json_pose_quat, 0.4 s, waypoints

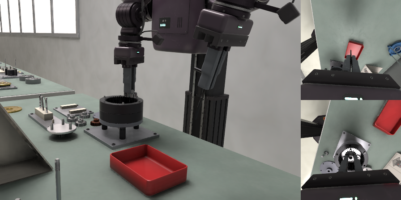R 393 98 151, 0 0 -100, 87 49 0, 17. L 460 428 222, 4 -26 -97, 99 14 0, 5. Base. Camera 855 725 293, -64 -74 -22, -76 65 4
{"right": {"position": [0.393, 0.098, 0.151], "rotation": [0.001, -0.505, -0.863, -0.002], "gripper": 0.017}, "left": {"position": [0.460, 0.428, 0.222], "rotation": [0.099, 0.649, 0.750, -0.086], "gripper": 0.005}, "base": [0.000, 0.000, 0.000]}

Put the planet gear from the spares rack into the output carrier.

{"right": {"position": [0.391, 0.098, 0.141], "gripper": 0.000}, "left": {"position": [0.459, 0.428, 0.222], "gripper": 0.000}}
